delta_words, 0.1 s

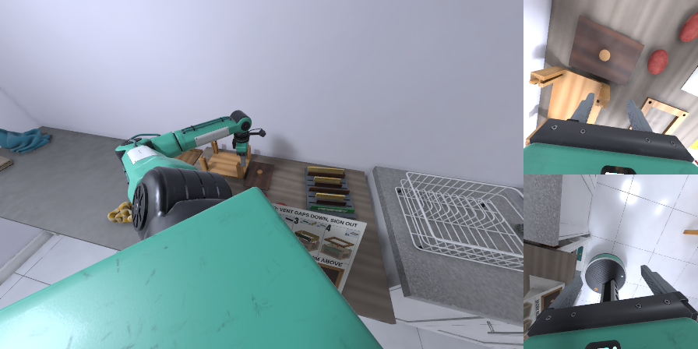R 495 458 -160, 0 100 0, 21 0 -98, 110. L -87 591 631, 0 100 0, -3 0 -100, 61. Base. Head 58 48. Camera 750, 0 75 67, 100 0 0

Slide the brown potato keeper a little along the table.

L left 19 down 3 away 9 cw 7 B500500500 E499500
